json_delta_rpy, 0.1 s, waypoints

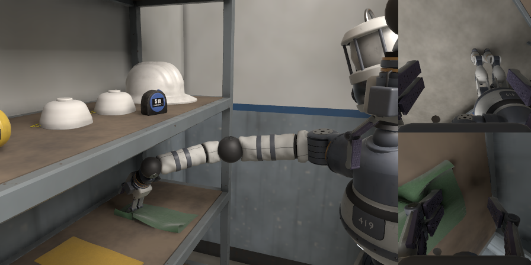R 575 -599 792, 26 -64 -73, 28 -67 69, 72. L 339 221 1134, 0 0 -100, 0 -100 0, 120. Camera 749 501 1309, -38 -90 -23, -92 39 0

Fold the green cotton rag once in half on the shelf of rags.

{"right": {"position": {"x": 2.1, "y": -1.9, "z": -0.9}, "rotation": {"roll": -0.5, "pitch": -0.4, "yaw": 0.2}}, "left": {"position": {"x": 0.3, "y": -0.3, "z": -0.1}, "rotation": {"roll": 0.0, "pitch": 0.1, "yaw": 0.0}}}
